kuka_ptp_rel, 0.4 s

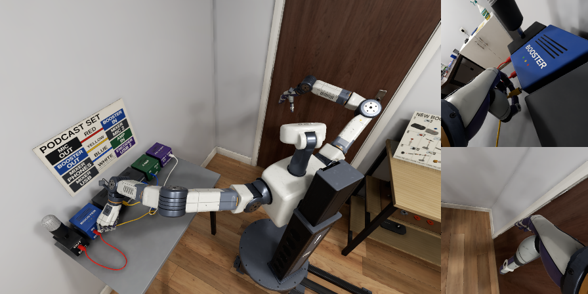R joints -10 127 30 102 112 -64 31, 516 -341 232, 0 0 -100, 100 0 0, 96, tips 15 -12 123, 21 106 124, 4 106 125, -13 107 122, -28 104 102. L joints -5 118 -30 71 -92 78 -73, 294 810 33, -3 6 -100, 61 -79 -7, 1, tips 18 -35 106, 18 -58 107, 7 -45 63, -10 -43 56, -22 -42 51. Torso joints 429. Base. Camera -331 564 939, 66 -33 -68, -45 -89 0

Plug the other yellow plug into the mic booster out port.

R: PTP_REL {A1 -0.25, A2 0.21, A3 0.07, A4 -0.13, A5 0.06, A6 0.09, A7 0.02}
L: PTP_REL {A1 -7.82, A2 -1.69, A3 7.78, A4 -6.54, A5 0.21, A6 0.69, A7 -2.79}
L: GRIP(0.0)
SET_base({forward -0.2, left -0.2, turn_left 0.05})
